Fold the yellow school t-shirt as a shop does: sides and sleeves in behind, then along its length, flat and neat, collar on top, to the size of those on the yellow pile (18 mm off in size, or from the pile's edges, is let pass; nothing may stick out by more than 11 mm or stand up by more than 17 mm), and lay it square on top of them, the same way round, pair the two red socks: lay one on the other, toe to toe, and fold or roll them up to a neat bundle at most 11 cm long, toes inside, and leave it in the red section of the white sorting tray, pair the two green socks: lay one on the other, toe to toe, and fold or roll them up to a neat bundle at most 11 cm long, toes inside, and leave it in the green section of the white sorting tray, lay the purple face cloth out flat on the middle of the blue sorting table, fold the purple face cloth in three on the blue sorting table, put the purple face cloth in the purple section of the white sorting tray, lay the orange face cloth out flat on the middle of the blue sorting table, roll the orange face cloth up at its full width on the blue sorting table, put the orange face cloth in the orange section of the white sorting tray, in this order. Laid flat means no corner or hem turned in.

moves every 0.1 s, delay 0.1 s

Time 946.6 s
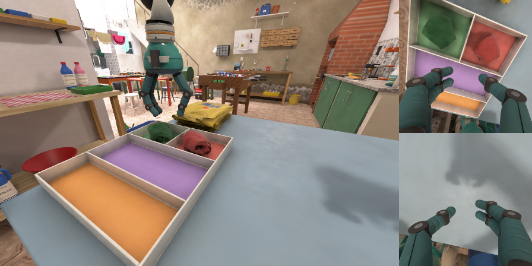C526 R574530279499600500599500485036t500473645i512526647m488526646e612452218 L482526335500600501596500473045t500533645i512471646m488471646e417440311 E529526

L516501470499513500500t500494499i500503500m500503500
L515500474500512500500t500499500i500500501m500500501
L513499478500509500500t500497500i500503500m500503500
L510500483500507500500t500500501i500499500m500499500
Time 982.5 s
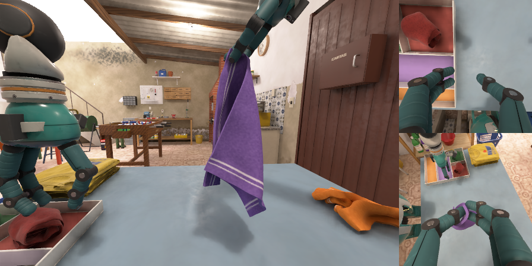C508 R517474320439579507512500599000t500493644i512508645m488507645e604462275 L444533301500600500600500504040t500529646i512472646m488472646e389446259 E497509

hold
hold
hold
hold
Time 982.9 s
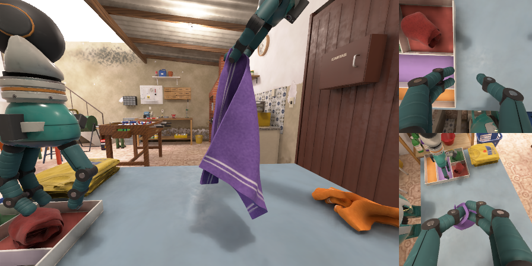C508 R517474320439579507512500599000t500493644i512508645m488507645e604462275 L444533301500600500600500504040t500529646i512472646m488472646e389446259 E497509

hold
hold
hold
hold
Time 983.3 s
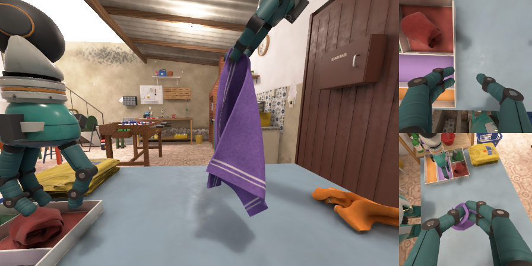C508 R517474320439579507512500599000t500493644i512508645m488507645e604462275 L444533301500600500600500504040t500529646i512472646m488472646e389446259 E497509

hold
hold
hold
hold
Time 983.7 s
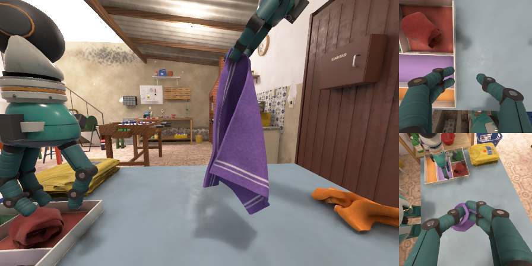C508 R517474320439579507512500599000t500493644i512508645m488507645e604462275 L444533301500600500600500504040t500529646i512472646m488472646e389446259 E497509

hold
hold
hold
hold
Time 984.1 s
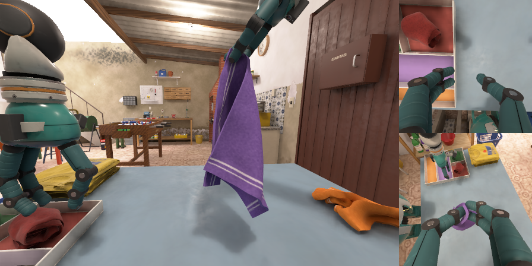C508 R517474320439579507512500599000t500493644i512508645m488507645e604462275 L444533301500600500600500504040t500529646i512472646m488472646e389446259 E497509

hold
hold
hold
hold
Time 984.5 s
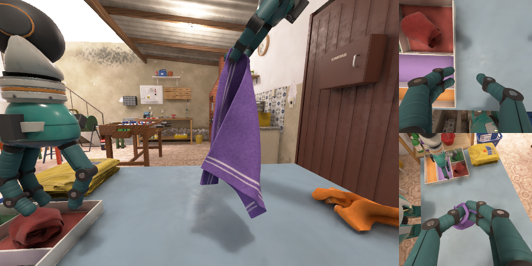C508 R517474320439579507512500599000t500493644i512508645m488507645e604462275 L444533301500600500600500504040t500529646i512472646m488472646e389446259 E497509

hold
hold
hold
hold
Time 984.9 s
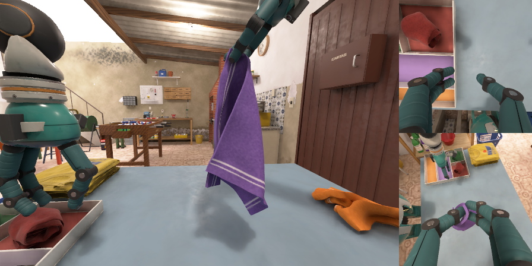C508 R517474320439579507512500599000t500493644i512508645m488507645e604462275 L444533301500600500600500504040t500529646i512472646m488472646e389446259 E497509

hold
hold
hold
hold
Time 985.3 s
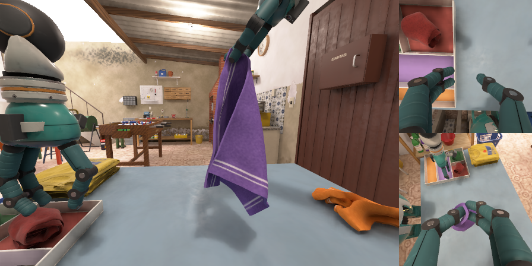C508 R517474320439579507512500599000t500493644i512508645m488507645e604462275 L444533301500600500600500504040t500529646i512472646m488472646e389446259 E497509

hold
hold
hold
hold
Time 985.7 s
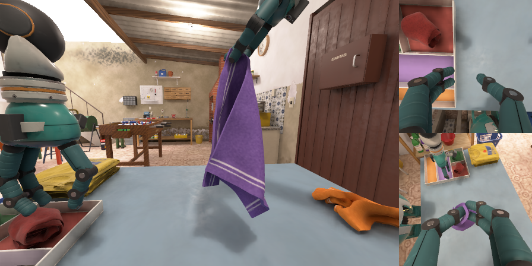C508 R517474320439579507512500599000t500493644i512508645m488507645e604462275 L444533301500600500600500504040t500529646i512472646m488472646e389446259 E497509

hold
hold
hold
hold
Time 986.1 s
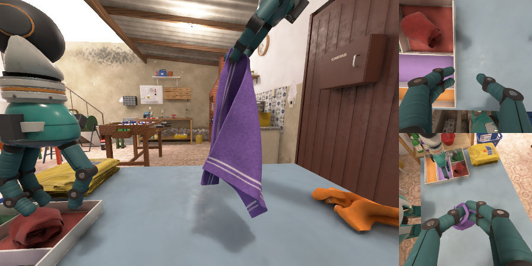C508 R517474320439579507512500599000t500493644i512508645m488507645e604462275 L444533301500600500600500504040t500529646i512472646m488472646e389446259 E497509

hold
hold
hold
hold
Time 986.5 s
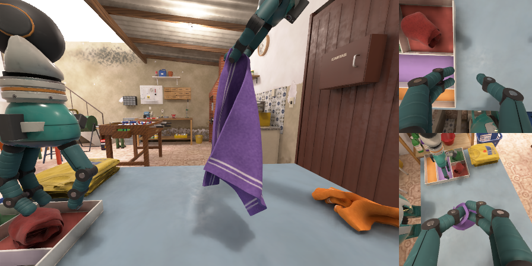C508 R517474320439579507512500599000t500493644i512508645m488507645e604462275 L444533301500600500600500504040t500529646i512472646m488472646e389446259 E497509

hold
hold
hold
hold
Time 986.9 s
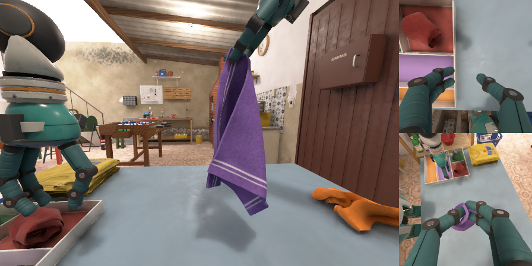C508 R517474320439579507512500599000t500493644i512508645m488507645e604462275 L444533301500600500600500504040t500529646i512472646m488472646e389446259 E497509

hold
hold
hold
hold
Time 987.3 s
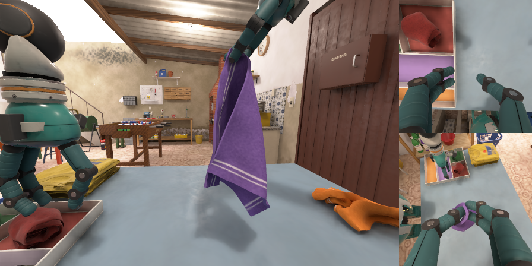C508 R517474320439579507512500599000t500493644i512508645m488507645e604462275 L444533301500600500600500504040t500529646i512472646m488472646e389446259 E497509

hold
hold
hold
hold
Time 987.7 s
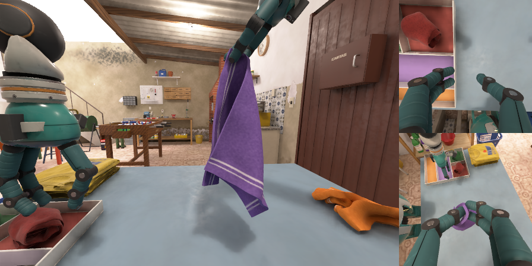C508 R517474320439579507512500599000t500493644i512508645m488507645e604462275 L444533301500600500600500504040t500529646i512472646m488472646e389446259 E497509

hold
L501500500501502499500
L503499500503504497500
L505500499505507495500
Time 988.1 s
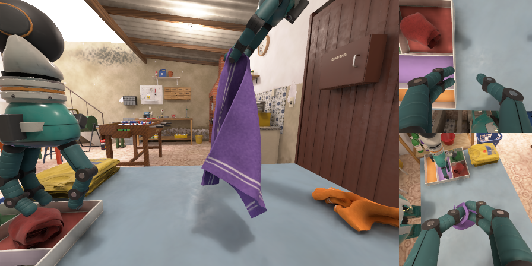C508 R517474320439579507512500599000t500493644i512508645m488507645e604462275 L445533301502600502600498501040t500529646i512472646m488472646e388446258 E497509

L506500499505508494500
L507500499506509494500
L507499500506510494500
L507500500506510493500
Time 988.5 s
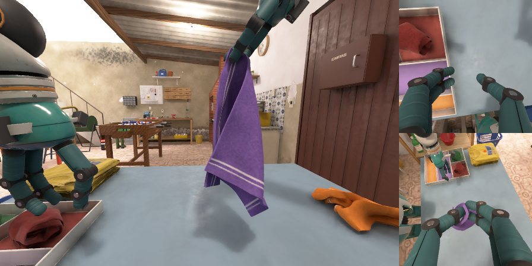C508 R517474320439579507512500599000t500493644i512508645m488507645e604462275 L448533301512599509599490487040t500529646i512472646m488472646e384448255 E497509

L508500500506509493500
L508499499507509494500
L508499499506509494500
L508498500506509493500
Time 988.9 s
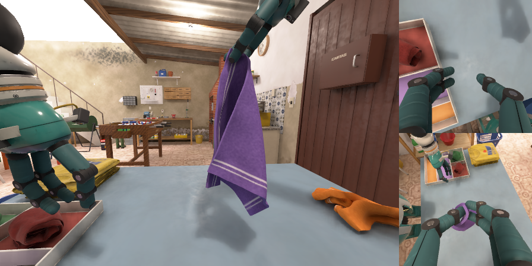C508 R517474320439579507512500599000t500493644i512508645m488507645e604462275 L451532300523596516594482472040t500529646i512472646m488472646e381449251 E497509

L508498500506510493500
L508499500506510494500
L508499501506509494500
L508500500506509493500
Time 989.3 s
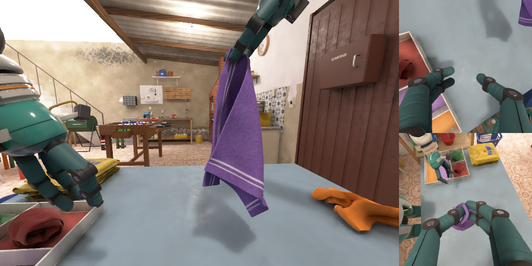C508 R517474320439579507512500599000t500493644i512508645m488507645e604462275 L455532301534592520588477458040t500529646i512472646m488472646e378451249 E497509

L509500499507509493500
L510500499508508494500
L510500500508508495500
L510500499509508496500
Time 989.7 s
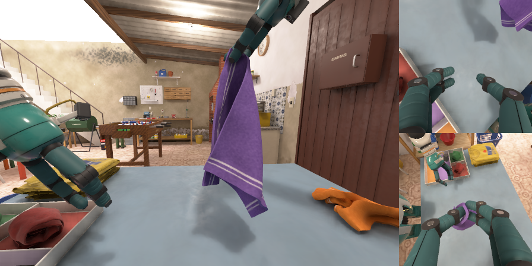C508 R517474320439579507512500599000t500493644i512508645m488507645e604462275 L460532301545586525579475444040t500529646i512472646m488472646e376454247 E497509

L510499500510507496500e498501497
L510499500510507496500
L511499499510507495500
L511500499509507495500
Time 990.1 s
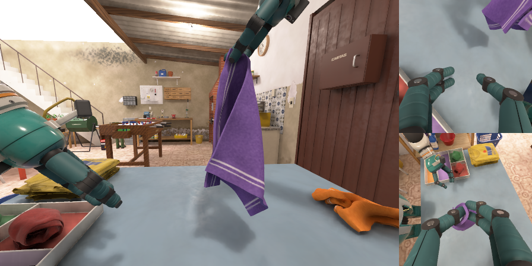C508 R517474320440579507512500599000t500493644i512508645m488507645e604462275 L464531300553578532571479433040t500529646i512472646m488472646e375456246 E497509

L511499501510507496500
L512499500510507496500
L512498499510507496500
L511498500510507496500
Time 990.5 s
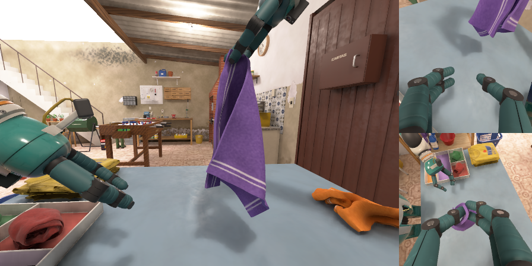C508 R517474320439579507512500599000t500493644i512508645m488507645e604462275 L469531301561570537562486423040t500529646i512472646m488472646e374459246 E497509

L512499500510508496500
L512499500510508496500
L511500500509507496500
L510499500508506496500
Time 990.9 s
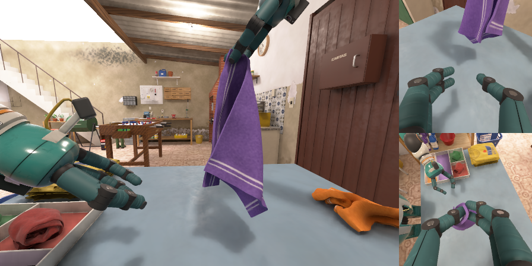C508 R517474320439579507512500599000t500493644i512508645m488507645e604462275 L475530301569561539552494415040t500529646i512472646m488472646e373464247 E497509

L509498500507505496500
L507499500506504497500
L505500501504503498500
L502500501502501499500
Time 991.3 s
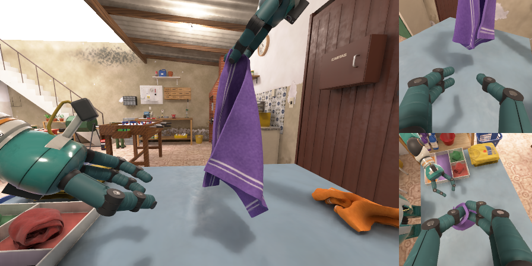C508 R517474320439579507512500599000t500493644i512508645m488507645e604462275 L478529301574554539547499412040t500529646i512472646m488472646e373468247 E497509

hold
hold
L500501500
hold
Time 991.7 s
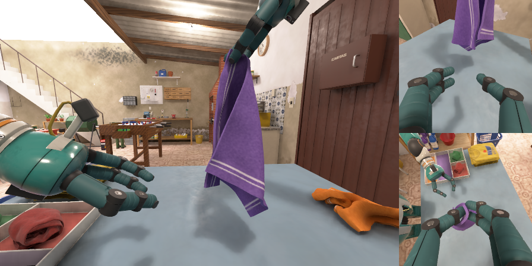C508 R517474320439579507512500599000t500493644i512508645m488507645e604462275 L478529301575554539547500412040t500529646i512472646m488472646e373469247 E497509

hold
L503499500t500496500i500504500m500504500
L507498500501499499500t500497499i500502500m500502500
L512496500501497499500t500493498i500504499m500504499
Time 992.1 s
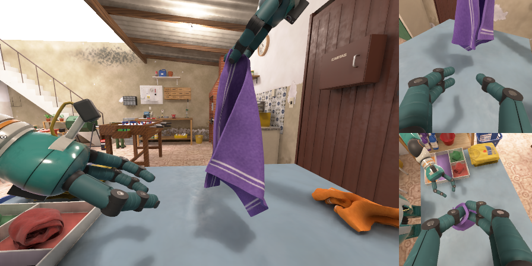C508 R517474320439579507512500599000t500493644i512508645m488507645e604462275 L480529301575553540547500412036t500527646i512474646m488474646e373471247 E497509

L515496500501496499500t500499500i500501500m500501500
L515496500501497498500t500496500i500503500m500503500
L514497500501497498500t500501501i500501501m500501501e505517507
L514498500502496498500t500497500i500502500m500502500e506518508
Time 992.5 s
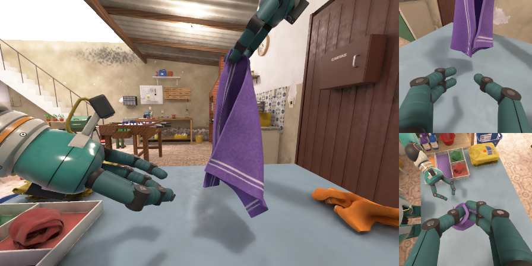C508 R517474320439579507512500599000t500493644i512508645m488507645e604462275 L486527301574551544552500414030t500523645i512476646m488476646e375479250 E497509

L515499499502496498500t500501500i500499500m500499500e506521508
Re501496499 L514500499501496498500i500501500m500501500e507524507
L514499501501496498500e508525505
L513500503502496498500e509527505
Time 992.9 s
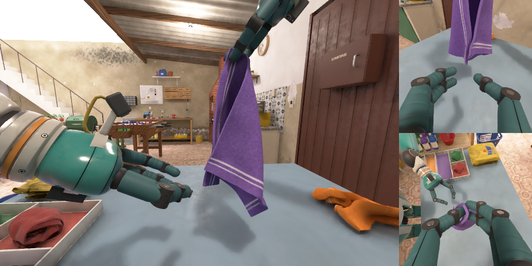C508 R517474320440579507512500599000t500493644i512508645m488507645e605461275 L492527301572548550557500418030t500524645i512477647m488477646e378489253 E497509

L511501506502496498500e509527504
L509504507501496498500e509525503
L508501509502496498500e509521502
L506502507501497498500e508518501
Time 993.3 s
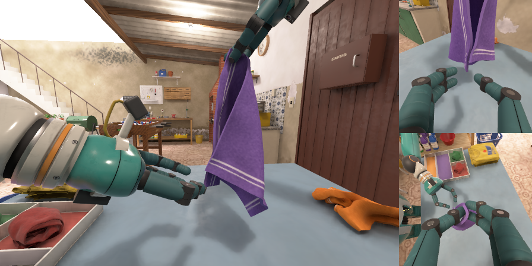C508 R517474320439579507512500599000t500493644i512508645m488507645e605461275 L496527304571545555561501421030t500524645i512477647m488477646e382499255 E497509

L505503505e506516500
Le504510500
L501500501
hold
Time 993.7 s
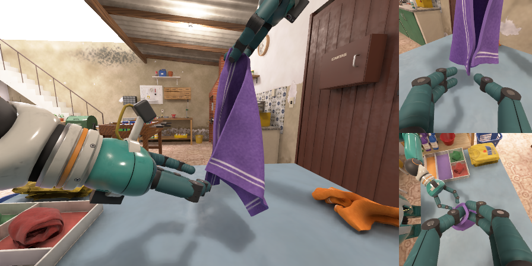C508 R517474321439579507512500599000t500493644i512508645m488507645e605461275 L497528306570544556562500422030t500524645i512477647m488477646e384503255 E497509

hold
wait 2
L502503501
L504505503
L506505505e507513500
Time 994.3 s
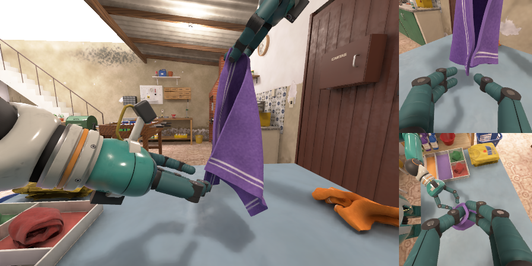C508 R517474320439579507512500599000t500493644i512508645m488507645e605461275 L498529306570544556562500422030t500524645i512477647m488477646e385504255 E497509

L507504506
L508504507
L510504507
L509502507
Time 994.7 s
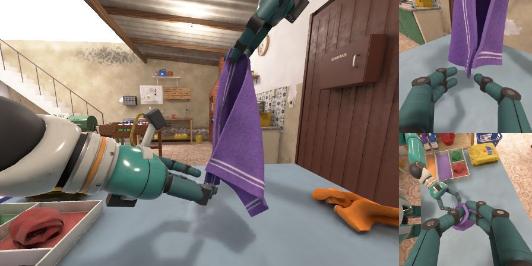C508 R517474320440579507512500599000t500493644i512508645m488507645e605461275 L501531309570544556562500422030t500524645i512477647m488477646e388508257 E497509

L507500506t500498500i500502500m500502500
L505499505
L504499503
Lt500498499i500502499m500502499
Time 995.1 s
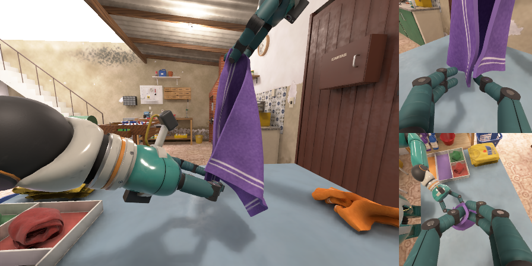C508 R517474320440579507512500599000t500493644i512508645m488507645e605461275 L504531311570544556562500422027t500523645i512479647m488479646e391509259 E497509

Lt500500501i500501500m500500501
Lt500497500i500504500m500504500
Lt500496501
Lt500497499i500502499m500503499
Lt500498500i500501500m500501500
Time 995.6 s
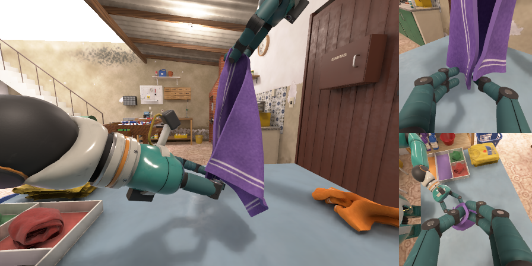C508 R517474320439579507512500599000t500493644i512508645m488507645e605461275 L504531311570544556562500422020t500519645i512482646m488482647e391509259 E497509

Lt500497499i500502500m500502500
Lt500498501
Lt500496500i500504500m500504500
Lt500499500i500501500m500501500
Lt500495498i500504499m500505499
Lt500499500i500500501m500501500
Lt500496499i500503499m500503499
Lt500501501i500501501m500500501
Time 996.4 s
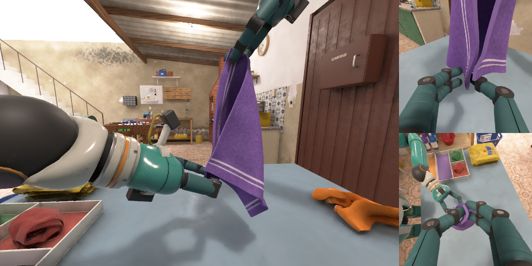C508 R517474320439579507512500599000t500493644i512508645m488507645e605461275 L504531311570544556562500422008t500513645i512487646m488488646e391509259 E497509

Lt500499500i500502500m500502500
Lt500499501i500502501m500502501
Lt500497501i500505500m500505500
Lt500496501i500505500
Lt500495500i500506500m500505500
Lt500495500i500505500m500505500
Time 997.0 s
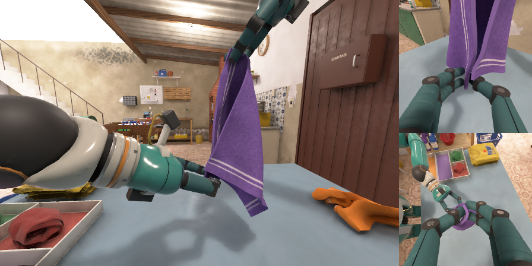C508 R517474320439579507512500599000t500493644i512508645m488507645e605461275 L504531311570544556562500422002t500510646i512491647m488491647e391509259 E497509

Lt500494500i500506500m500506500
Lt500498499i500508499m500507499
Lt500496498i500504498m500504498
Lt500490496i500508497m500508497
Lt500486494i500509495m500509495
Lt500484494i500512495m500511495
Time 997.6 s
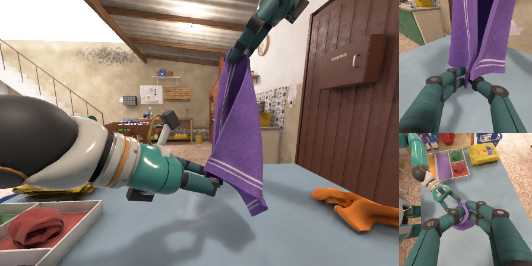C508 R517474320439579507512500599000t500493644i512508645m488507645e605461275 L504531311570544556562500422000t500510647i512493648m488493648e391509259 E497509

hold
hold
hold
hold
hold
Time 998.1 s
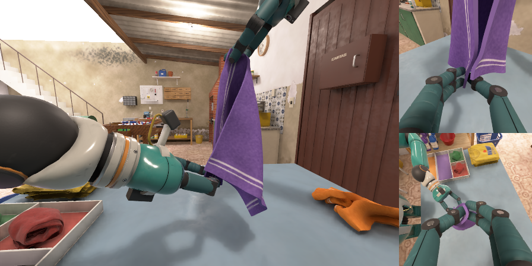C508 R517474320439579507512500599000t500493644i512508645m488507645e605461275 L504531311570544556562500422000t500509647i512492649m488493648e391509259 E497509

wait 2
L496499500500500501500
R500500501 L491497500500501503500
L486495499499503505500
R500500500501499501500 L483494499498504506500t500486493
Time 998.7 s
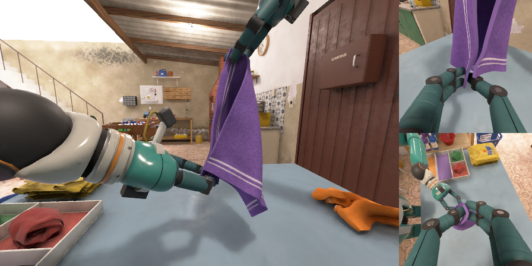C508 R517474321439579507512500599000t500493644i512508645m488507645e605461275 L501530311570547554561502421000t500509647i512492649m488493648e388504259 E497509

R500501500 L481492500498504507500
R501501500501499501500 L481491501498505507500
R501501501501498501500 L481491501498505507500
L482490502497504507500
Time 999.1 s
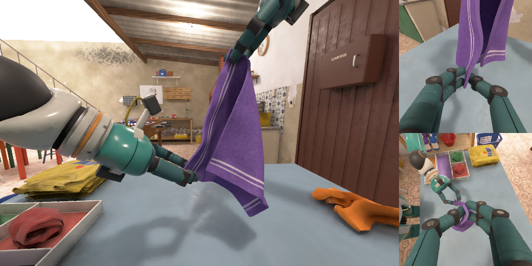C508 R517474321438578507510499599000t500493644i512508645m488507645e605461275 L494527311568554549556505417000t500509647i512492649m488493648e384493259 E497509

R501501501501499501500 L482490503497504507500
R502501501501499502500 L482489504498505508500
R502502502 L482488504498505508500
R502502503501499501500 L482488505497505508500
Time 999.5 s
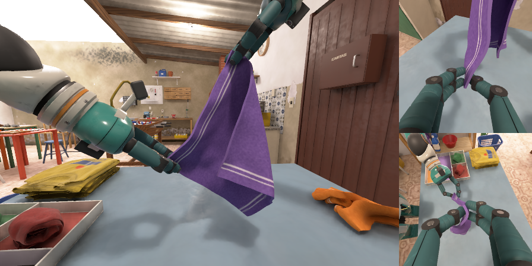C508 R517475321436577507509498600000t500493644i512508645m488507645e606463274 L485522312564564542549509413000t500509647i512492649m488493648e380475257 E497509

R502504503501498501500 L482487506497505508500
R502505504501498502500 L484486507498505508500e500477498
R502504505 L485486506498505508500
R503504505501499501500 L486486505497505508500
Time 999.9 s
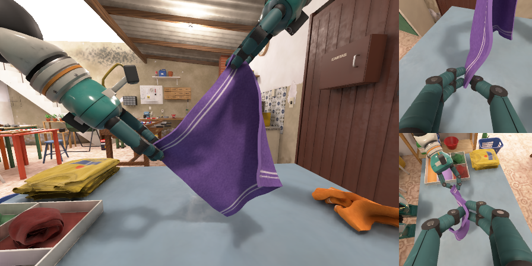C508 R518476323435575507506497600000t500493644i512508645m488507645e607465274 L477516315559573536541511409000t500508647i512493649m488493648e379466256 E497509

R502505505501499501500 L486486505497505509500
R502506507501499501500 L486486507497505509500
R503507508501499501500 L487485509497505508500
R504507508501499502500 L488485511498505508500
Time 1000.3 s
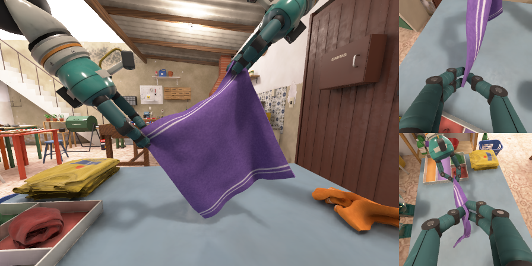C508 R519478325434574507505495600000t500493644i512508645m488507645e607466274 L472511317553580529534512407000t500508647i512493648m488493648e380462256 E497509

R504508508501498502500 L489485512498505509500
R503509508 L491485512497505509500
R503509509501499501500 L494485512497506509500
R503510510501499501500 L496485512498506509500
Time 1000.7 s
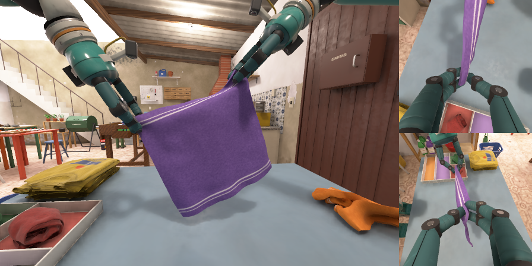C508 R521482329432573506503494600000t500493644i512508645m488507645e607470275 L467504323543588521523512403000t500508646i512493648m488493648e386458261 E497509

R503511510501498501500 L497485513498505509500
R503511510501498501500 L497484514498505509500
R502511511501499502500 L497484515498505509500
R501511511501499502500 L498485515497505508500
